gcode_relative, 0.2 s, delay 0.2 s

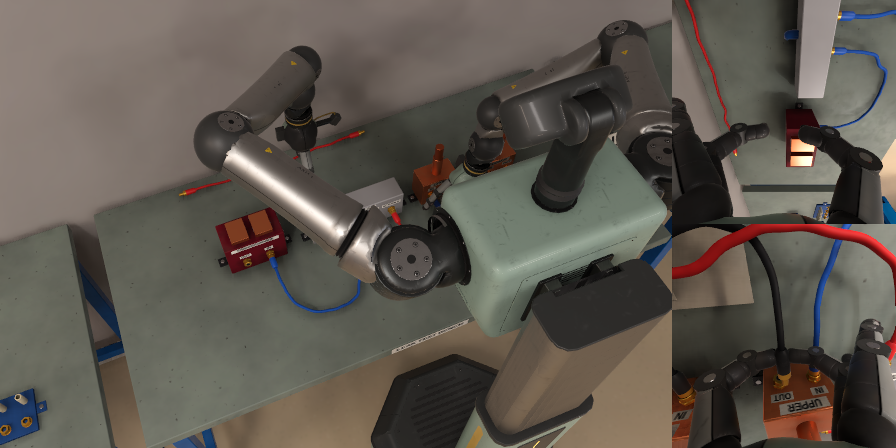R 402 -89 49, 3 16 -99, -5 99 15, 8, tips 0 -16 128, 23 89 140, 0 10 130, -23 78 145. L 549 265 222, 0 3 -100, -100 6 0, 30, tips 0 25 129, 23 -103 129, 0 -23 131, -23 -103 129. Base. Camera -351 479 1372, 52 -16 -84, -36 -93 -4

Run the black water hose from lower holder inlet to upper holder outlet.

T1 G91 G1 X0.1 Y0.0 Z-5.1 A0.0 B0.0 C0.0 S0.0
T2 G91 G1 X0.0 Y0.0 Z0.0 A0.0 B0.0 C0.0 S29.9
